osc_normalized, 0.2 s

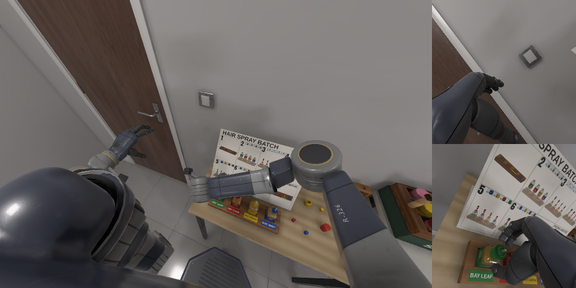R 375 124 115, 0 -1 -100, 95 -30 0, 43, tips 15 18 124, 24 76 125, 5 76 126, -10 43 59, -21 40 53. L 365 453 292, 71 1 -71, -71 -1 -71, 96, tips 15 12 123, 21 -106 124, 4 -106 125, -13 -107 122, -28 -104 102. Base. Camera 106 33 733, 62 26 -74, 39 -92 0

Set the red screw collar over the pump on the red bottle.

[0.004, -0.037, 0.093, 0.000, 0.000, 0.000, 0.04, 0.000, 0.000, 0.000, 0.000, 0.000, 0.000, 0.000, 0.000, 0.000, 0.000, -0.016, 0.016, 0.000, 0.002, 0.007, 0.000, 0.000, 0.000, 0.000, 0.000, 0.000, -1.00, 0.000, 0.000, 0.000, 0.000, 0.000, 0.000, 0.000, 0.000, 0.000, 0.000, 0.000, 0.000, 0.000, 0.000, 0.000, 0.000, 0.000, 0.000]
